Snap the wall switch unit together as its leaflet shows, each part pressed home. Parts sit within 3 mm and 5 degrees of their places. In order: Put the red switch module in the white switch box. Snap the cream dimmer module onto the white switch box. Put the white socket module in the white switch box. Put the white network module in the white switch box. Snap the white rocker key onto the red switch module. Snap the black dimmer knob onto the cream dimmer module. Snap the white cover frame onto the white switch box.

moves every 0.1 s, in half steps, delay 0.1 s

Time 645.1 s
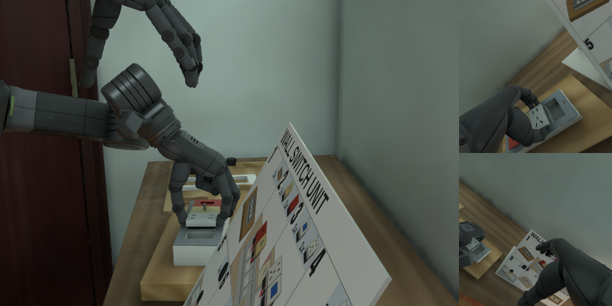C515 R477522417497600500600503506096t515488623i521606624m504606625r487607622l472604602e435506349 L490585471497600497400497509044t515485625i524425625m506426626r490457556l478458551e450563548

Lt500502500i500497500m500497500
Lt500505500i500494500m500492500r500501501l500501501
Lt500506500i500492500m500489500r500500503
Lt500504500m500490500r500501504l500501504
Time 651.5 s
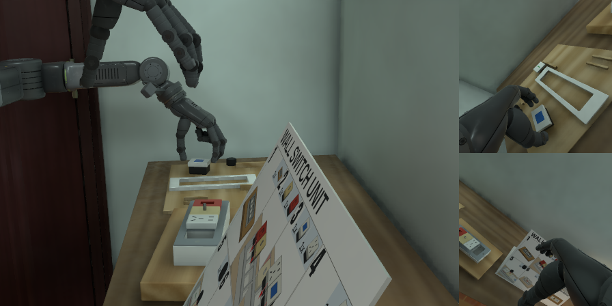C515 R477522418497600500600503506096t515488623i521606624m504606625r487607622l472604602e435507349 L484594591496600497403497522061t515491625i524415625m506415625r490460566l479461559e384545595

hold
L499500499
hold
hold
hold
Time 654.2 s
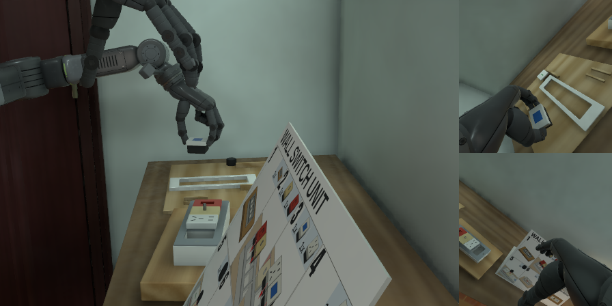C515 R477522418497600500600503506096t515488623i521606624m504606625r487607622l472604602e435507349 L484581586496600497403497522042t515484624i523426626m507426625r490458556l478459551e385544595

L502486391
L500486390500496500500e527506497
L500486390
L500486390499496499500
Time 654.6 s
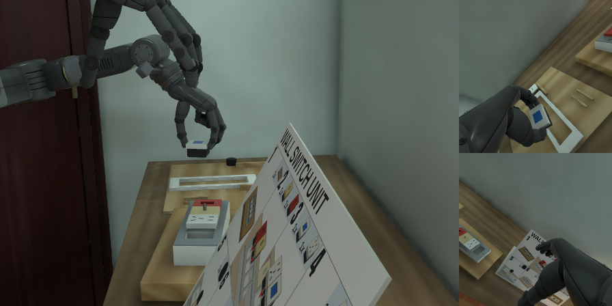C515 R477523418497600500600503506096t515488623i521606624m504606625r487607622l472604602e435507349 L485579565496600497402496520042t515484624i523426626m507426625r490458556l478458551e389546595

L500488390
L502488391500496500500
L502488391
L503488389499496501500
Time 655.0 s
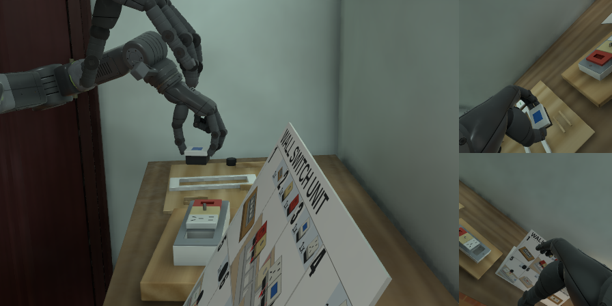C515 R477522418497600500600503506096t515488623i521606624m504606625r487607622l472604602e435507349 L486576542496600497402497517042t515483624i523426626m507426625r490458556l478458551e400550592

L503488389e586514462
L503488389499496499500e590508454
L503488389e589506446
L503488389500498500500
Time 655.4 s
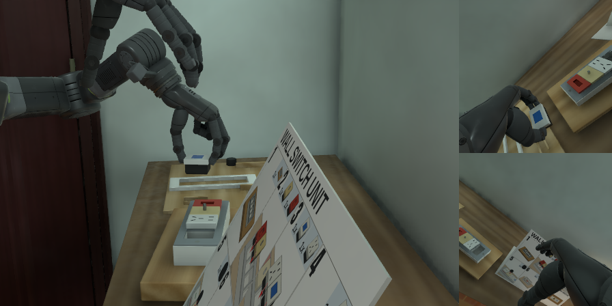C515 R477522417497600500600503506096t515488623i521606624m504606625r487607622l472604602e435507349 L487574519496600496401497515042t515483624i523426626m507426625r490458556l478458551e418553584

L503486389500496500500
L500490390
L503490389500496500500
L504490391500496500500
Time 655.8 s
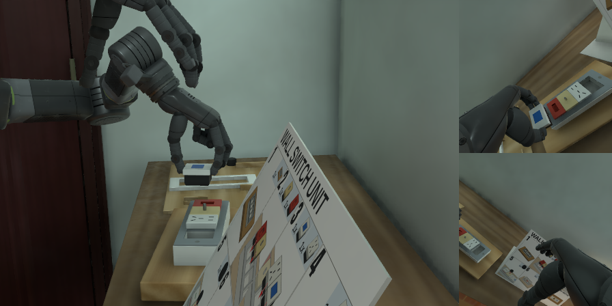C515 R477522417497600500600503506096t515488623i521606624m504606625r487607622l472604602e435507349 L488572496496600496401497512042t515483624i523426626m507426625r490458556l478458551e437554570

L503490389499496499500
L502492391e556486405
L502504405500498500500t500485497i500507498m499507498e543490417
L503514422500498500500e531498431
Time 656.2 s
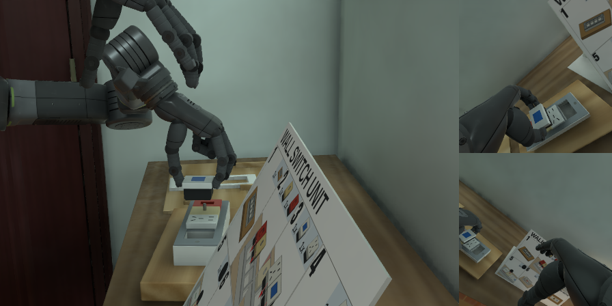C515 R477523417497600500600503506096t515488623i521606624m504606625r487607622l472604602e435507349 L489571473496600495401497510042t515483624i523426626m507426625r490458556l478458551e451553550

L502524450499498499500
L499524475
L495520493
L496512499
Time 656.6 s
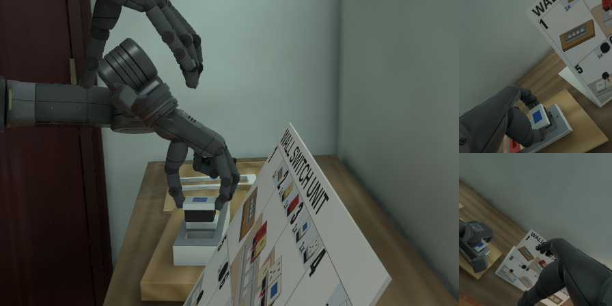C515 R477523417497600500600503506096t515488623i521606624m504606625r487607622l472604602e435507349 L490575461497600495400497508042t514483624i524426625m506426625r490458556l478458551e456553540

hold
hold
hold
hold
hold
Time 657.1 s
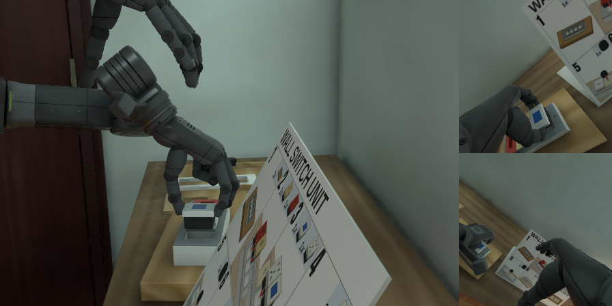C515 R477522417497600500600503506096t515488623i521606624m504606625r487607622l472604602e435507349 L490577461497600495400497508042t514483624i524426625m506426625r490458556l478458551e455555540

L497498506
hold
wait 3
L497500500
hold
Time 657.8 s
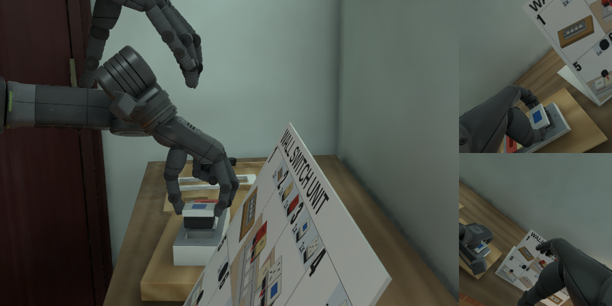C515 R477523417497600500600503506096t515488623i521606624m504606625r487607622l472604602e435507349 L490577461497600495400497508042t514483624i524426625m506426625r490458556l478458551e455555540

hold
L497498503
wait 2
L496504502501498501500
L494512503504496501500
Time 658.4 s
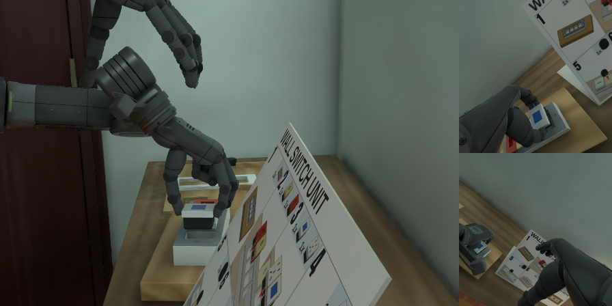C515 R477523417497600500600503506096t515488623i521606624m504606625r487607622l472604602e435507349 L490578461497600495400497508042t514483624i524426625m506426625r490458556l478458551e455555541

L494520503
L496524502
L496526502
L497522503t502486498
